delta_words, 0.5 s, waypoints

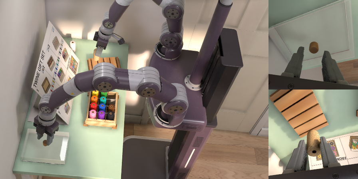R -5 1373 1336, -18 98 3, -13 1 -99, 31. L -206 1438 846, -9 99 -13, 85 1 -52, 40. Base. Camera 1522, 10 77 62, 99 -13 0

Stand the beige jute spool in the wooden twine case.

R right 65 near 168 tipnear 1 ccw 35 close 10 L right 0 tipaway 0
